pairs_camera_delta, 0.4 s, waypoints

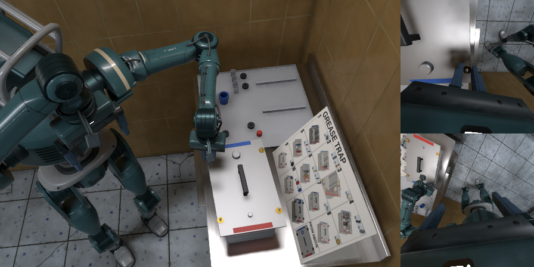R -208 28 704, 7 56 83, -72 60 -34, 110. L 30 78 1132, 6 56 83, -99 -7 12, 19. Base. Camera 1144, -7 -56 -83

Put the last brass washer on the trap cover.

R: position x=+0 y=+0 z=+0 | L: position x=+1 y=+4 z=+6 grip=-19 | base forward=+0 left=+0 turn_left=+0.0
